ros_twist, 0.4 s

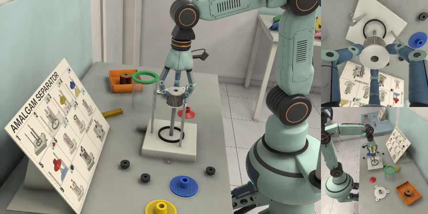R 374 52 207, 0 0 -100, 14 99 0, 48, tips 0 -32 146, 27 16 145, -28 16 146. Base. Camera 487 968 685, -6 -86 -51, -100 3 7

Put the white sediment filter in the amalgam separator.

twist: {linear: {x: -0.001, y: 0.001, z: -0.134}, angular: {x: 0.00, y: 0.00, z: 0.00}}
gripper: {position: 0.033}
thumb: {thumb_x: 0.000, thumb_y: 0.000, thumb_z: 0.000}
index: {index_x: 0.000, index_y: 0.000, index_z: 0.000}
middle: {middle_x: 0.000, middle_y: 0.000, middle_z: 0.000}
cmd_vel: {linear: {x: 0.000, y: 0.000}, angular: {z: 0.000}}
